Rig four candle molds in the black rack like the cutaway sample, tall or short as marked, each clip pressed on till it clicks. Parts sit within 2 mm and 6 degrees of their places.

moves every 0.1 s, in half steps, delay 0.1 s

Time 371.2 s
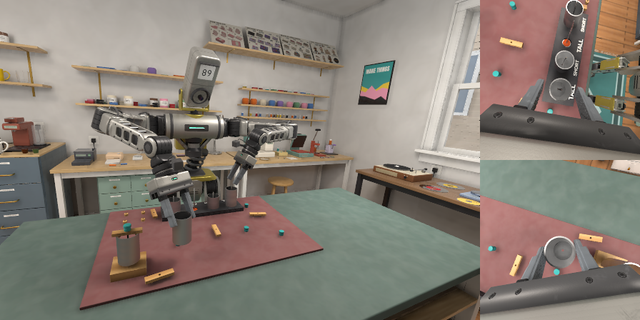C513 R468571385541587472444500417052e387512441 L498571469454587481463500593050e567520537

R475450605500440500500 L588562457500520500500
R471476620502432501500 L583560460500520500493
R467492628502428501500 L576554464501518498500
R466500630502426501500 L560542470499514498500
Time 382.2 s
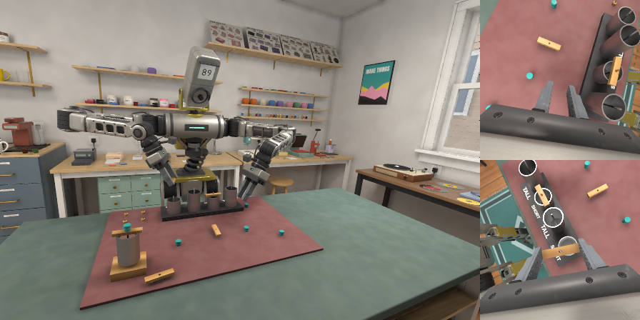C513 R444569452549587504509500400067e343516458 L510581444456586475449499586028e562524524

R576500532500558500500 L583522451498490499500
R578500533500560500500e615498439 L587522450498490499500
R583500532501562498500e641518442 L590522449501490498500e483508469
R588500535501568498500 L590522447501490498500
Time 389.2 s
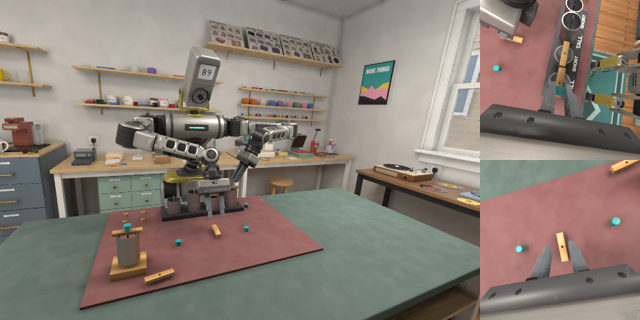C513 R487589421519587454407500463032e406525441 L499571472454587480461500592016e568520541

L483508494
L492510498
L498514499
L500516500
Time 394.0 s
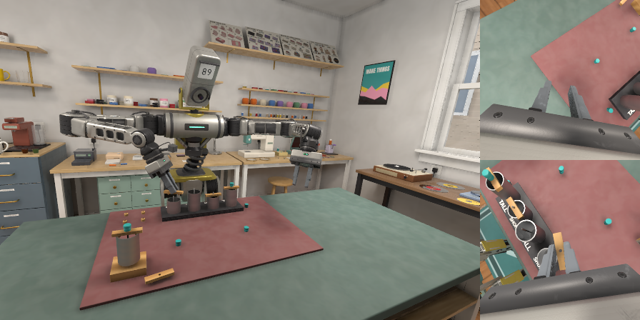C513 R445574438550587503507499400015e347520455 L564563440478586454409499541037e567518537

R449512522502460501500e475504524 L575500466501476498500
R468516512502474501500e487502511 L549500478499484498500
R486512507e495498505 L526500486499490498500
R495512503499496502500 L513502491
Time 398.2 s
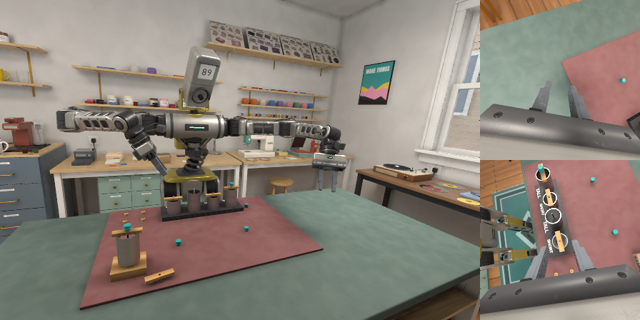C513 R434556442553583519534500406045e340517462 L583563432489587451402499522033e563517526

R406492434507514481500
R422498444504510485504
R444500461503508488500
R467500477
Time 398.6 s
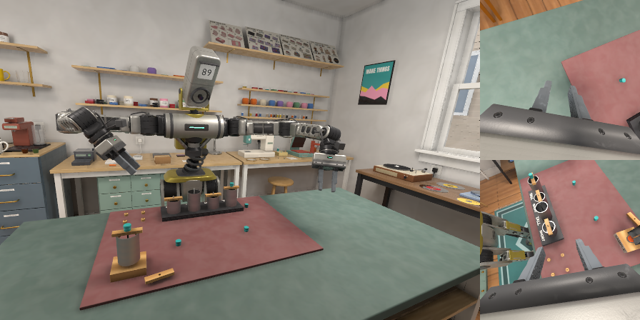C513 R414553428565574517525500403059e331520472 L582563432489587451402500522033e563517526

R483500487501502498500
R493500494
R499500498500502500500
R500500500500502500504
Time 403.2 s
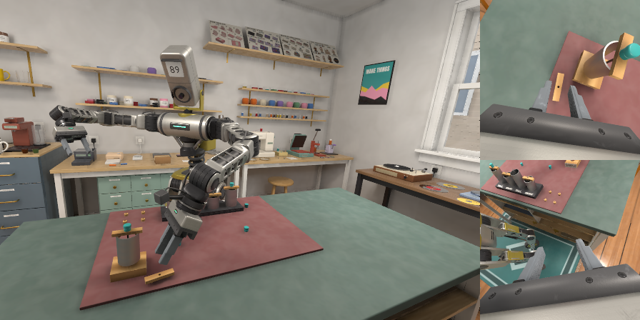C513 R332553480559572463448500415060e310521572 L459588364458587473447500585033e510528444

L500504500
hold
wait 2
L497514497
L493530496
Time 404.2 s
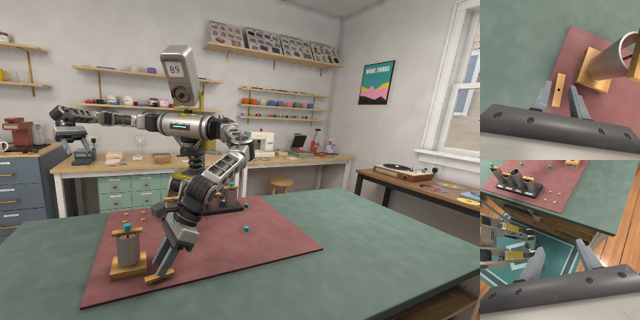C513 R332553480559572463448500415060e310521572 L457596363458587473447500585033e506533444

L498512499
L500508500
L500504500
hold
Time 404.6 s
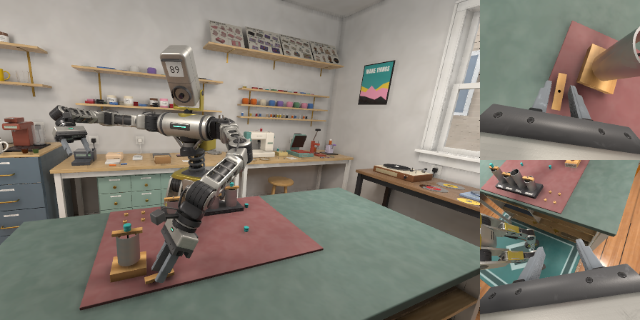C513 R332553480559572463448500415060e310521572 L457599363458587473447500585033e504534444

L500500500500500500477
hold
hold
hold
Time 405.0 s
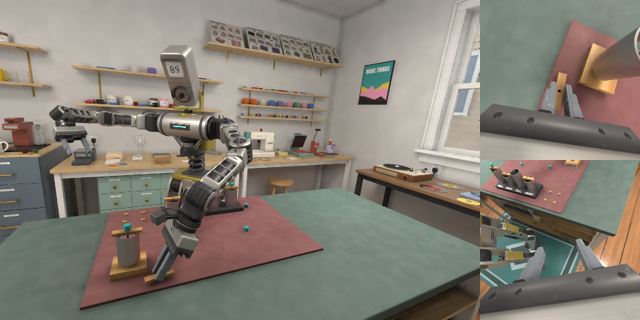C513 R332553480559572463448500415060e310521572 L457599363458587473447500585016e504534444

L500496500
L500482500
L500460500
L500430500
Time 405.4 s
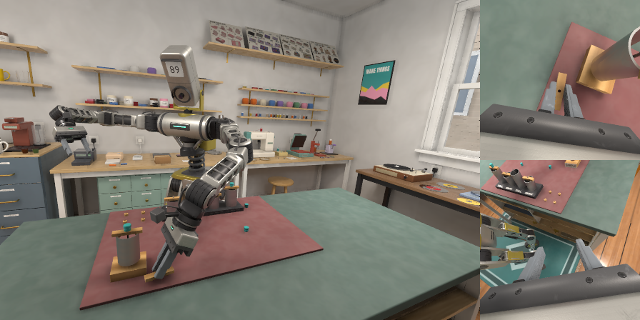C513 R332553480559572463448500415060e310521572 L457596363458587473447500585016e506532444

L500406500
L500394506
L503392513
L506408526
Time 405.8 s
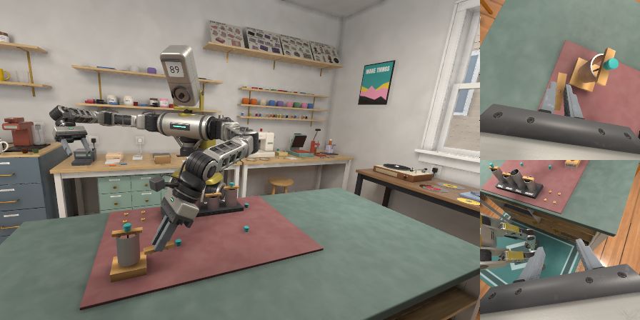C513 R332553480559572463448500415060e310521572 L457574364458587473447501584016e511522445

L507430537e541458517
L507460537e537472516
L505480528
L501496519
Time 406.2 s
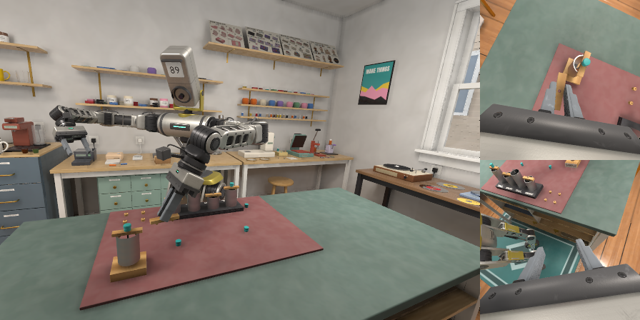C513 R332553481559572463448500415060e310521572 L458564371458587473447500585016e517517448

L501500511
hold
hold
hold
B500500503
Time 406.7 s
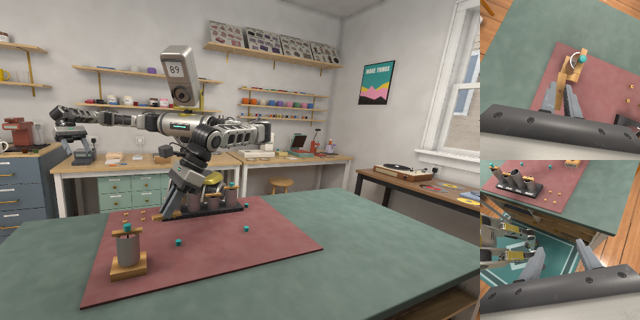C513 R332553480559572463448500415060e310521572 L459564373458587473447500585016e520516449

B500500510
B500500522
L502502501 B500500534
R502500499 L504502501 B500500544
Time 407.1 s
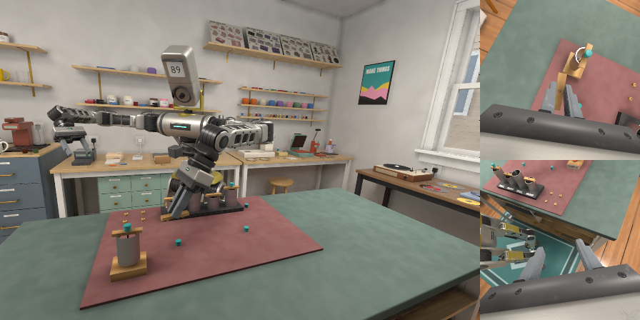C513 R335553476561572466451500413060e309521568 L466564374459587471443500582016e523516451

L504500501 B500500553
R501500498 B500500562
B500500569
L502500501500498500500 B500500574
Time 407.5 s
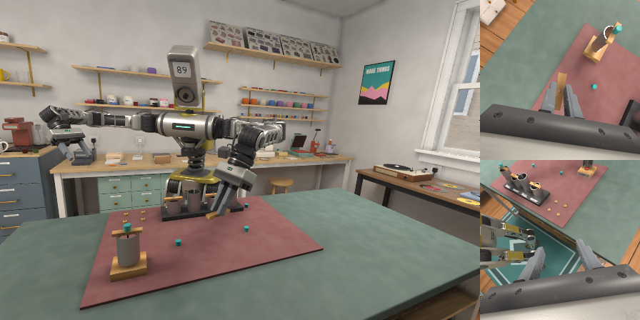C513 R348553459565572477466500406060e307521548 L495564381464587465430500572016e537516466

R502500501 L502500501 B500500578
B500500580
B500500580
B500500578
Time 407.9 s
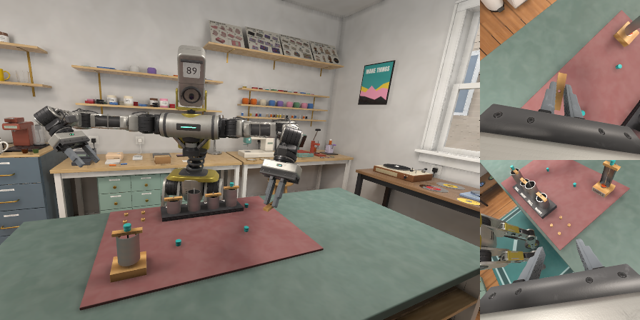C513 R371553441569572492489500401060e311521518 L532564399474587457415500553016e553516490

B500500575
B500500569
B500500563
B500500555
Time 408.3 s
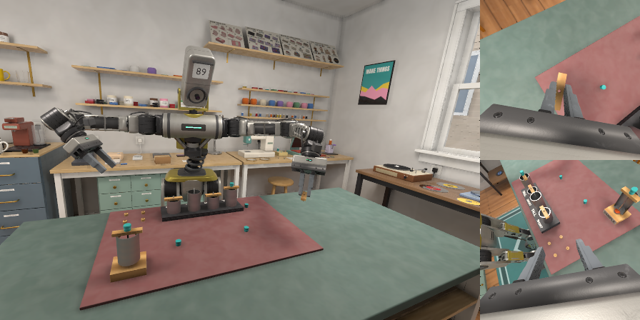C513 R398553428569572509513500401060e323521485 L565564425484587452405500531016e564516523

L498500499 B500500546
R498500499 B500500535
L499500498 B500500524
L499500498 B500500512
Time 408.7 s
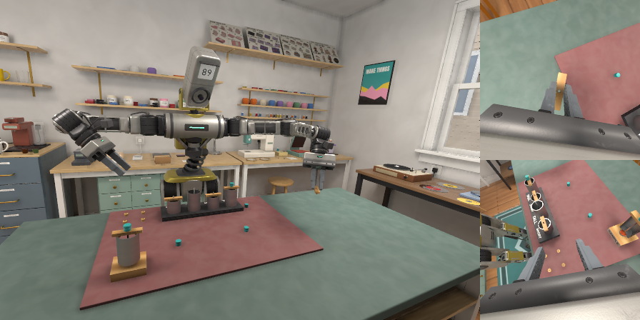C513 R411553424567572516523500403060e330521474 L577564439489587451402500521016e566516535

R496500501 L497500497
hold
hold
R502500501
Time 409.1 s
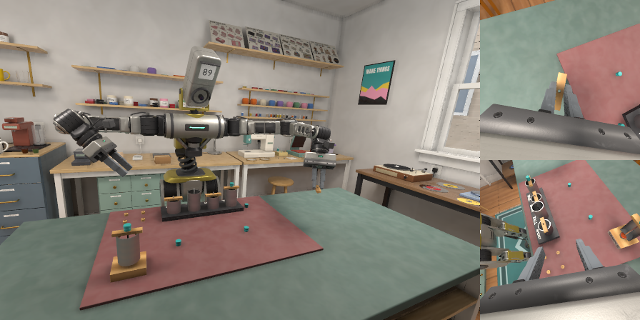C513 R412553424567572517524500403060e331521472 L577564440490587451402500520016e566516537

hold
hold
R502502499500500500503 L500496500
R517514492499504502503 L500478500
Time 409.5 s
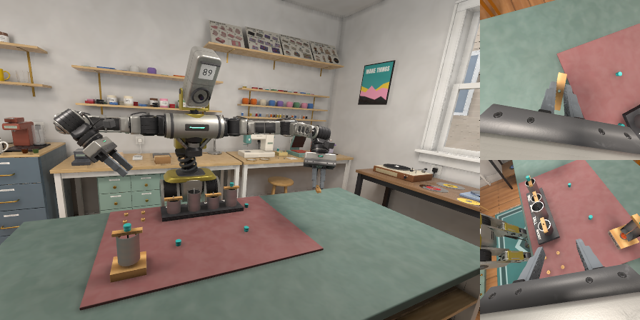C513 R412553424567572517524500403060e331521472 L577564440490587451402500520016e566516537

R536528482498508506489 L491460502500502500500
R562548469499514510500 L455458507500512500500
R583564458499518512486 L418470514500522500500
R593572452498520514500 L390492519502528501500
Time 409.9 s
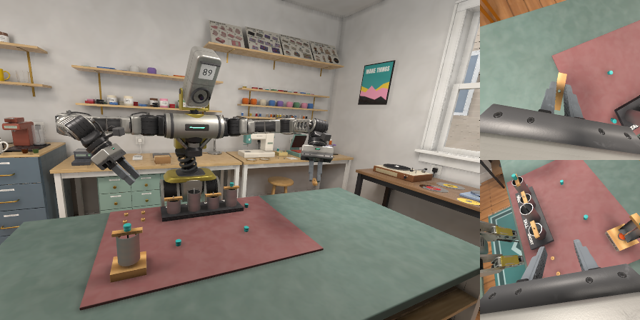C513 R422561419564576512517501401047e335521467 L571557441488586451403501526016e566514538

R596572451496522514494 L379510520501530502500
R596574451496522514500 L373520520499532502500
R595574453498522514495e590506439 L372522522500534500500e500500500
R591570453499522512500 L374522523500534500500e498500491
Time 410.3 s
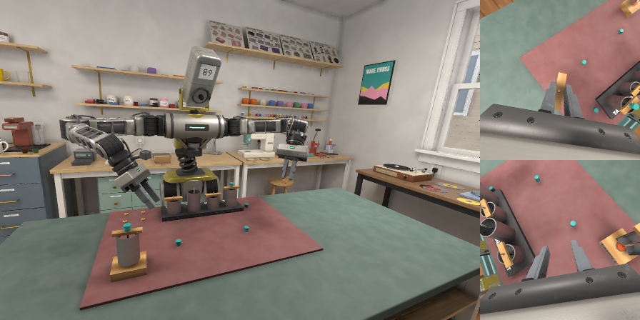C513 R442576409557582502503501400036e350523453 L545559445477587455411501546016e567514541

R581562457499520512500 L374522523501534502500e495500480
R562550469499516510500 L374520523501532502500
R541532478498510506500 L374520523500532500500
R522518487499506502500 L374520525500532500500
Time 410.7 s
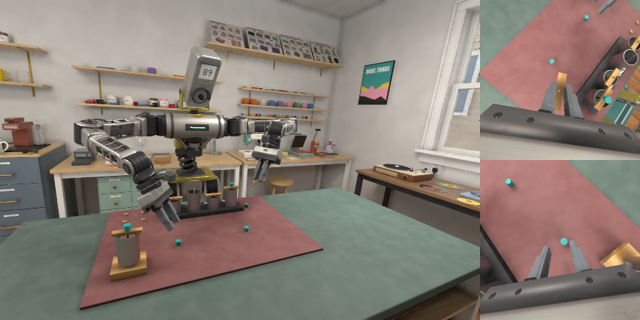C513 R457588402551586495490501400036e369525443 L519563450467587463425500566016e566514537

R510510492499504502503 L374520525500532500500
R505504497 L374520523499532502500
R502500499498500499495 L376520523499532502500e469500436
L382520523500532500500e465498435
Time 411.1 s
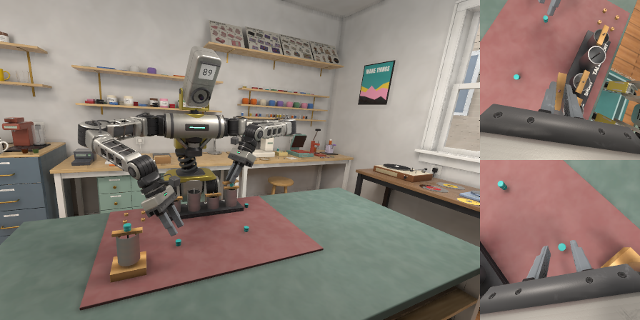C513 R460590401550587494488500401034e373526442 L489568456458587473445500584016e560515523

R498500499500500500500 L395516520500528500500e462498438
L422514515502520501500
L450508510499514502500
L472504505499508502500
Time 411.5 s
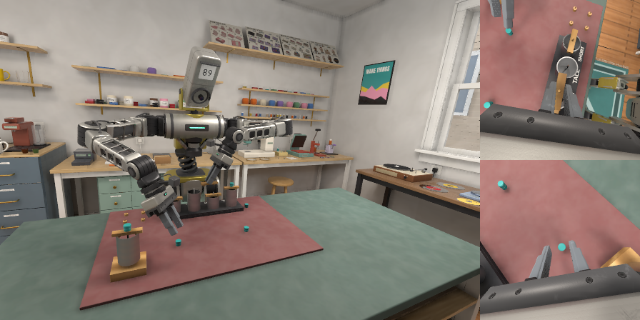C513 R459590400550587494488500401034e373526442 L472571459455587480458500591016e555515514

L487500503
L494500500
hold
hold
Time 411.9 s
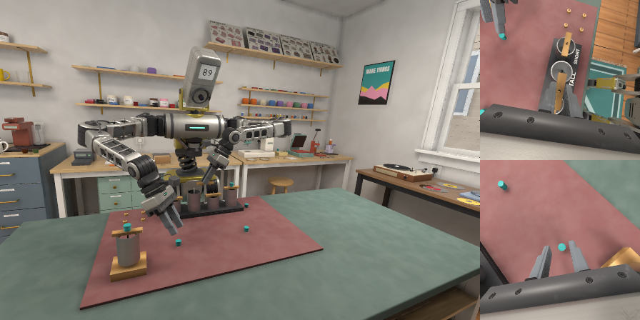C513 R459590400550587494488500401034e373526442 L469571459454587480460500592016e553515512

hold
L484500492500502500500
L465500485
L453504482
L455506482
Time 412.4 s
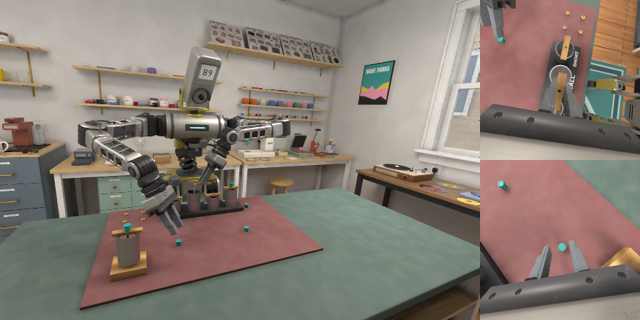C513 R460590400550587494488500401034e373526442 L466571458454587481461500592016e550516509

L470508488
L489510495
L499512498
R502502501 L501512498
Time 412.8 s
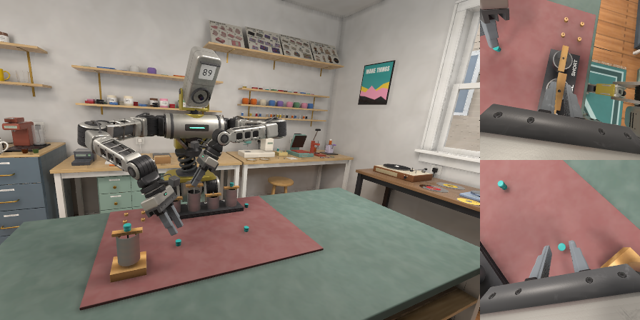C513 R459590400550587494488500401034e373526442 L459573455454587481461500592016e545517503

R504522499 L500512500
R509542498 L500512500
R509546498 L500514500
R504538499 L500516500
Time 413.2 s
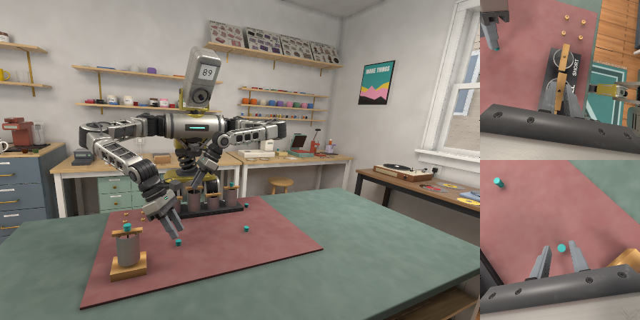C513 R461596400550587494488500401034e375530441 L459576455454586481461500592016e545518503

R502524499 L499514502
R500514500 L500510500
L500504500
hold
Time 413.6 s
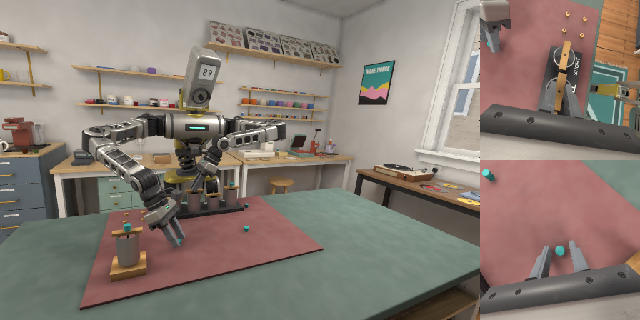C513 R461600400550587494488500401034e376532441 L459578455454587481461500592016e545519503

hold
R500500500500500500466
hold
hold
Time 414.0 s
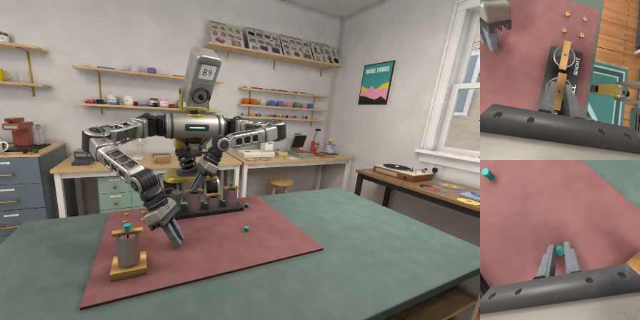C513 R461601400550587494488500401016e376532441 L459578455454586481461500592016e545519503

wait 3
L500500500500500500514
L500500500500500500508
hold
hold
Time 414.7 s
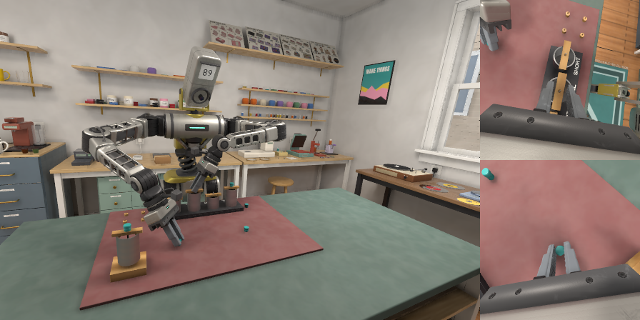C513 R461601400550587494488500401016e376532441 L459578455454587481461500592024e545519503

R500490500 L500490500
R500472500 L500470500
R497444505 L517450506
R492416514500498500500 L547442518
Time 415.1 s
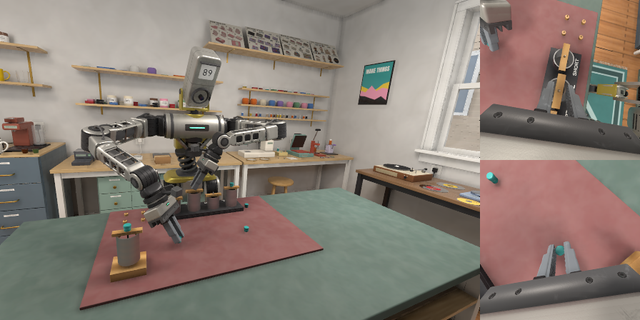C513 R461597400550587494488500401016e376530441 L459574455454586481461500592024e545518503

R483408535500494500500 L577454528500500500504e556478564
R469420562502490501500 L600478536e563490583
R457446584502486501500e431468527 L609496541
R451472599502484501500e425482534 L613502544
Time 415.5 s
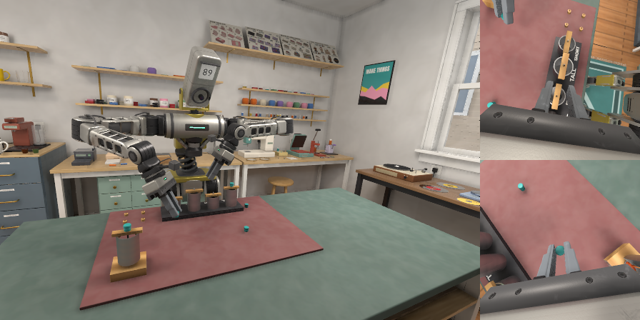C513 R455578412550587497494500400016e363520445 L480566463454586480461500592028e559514521

R447490606500482500500e423492540 L614504544500500500504
R447500608502482501500e431500542 L614508544
R448500602502482501500e439500542 L608522539
R453502593502484501500 L598548536
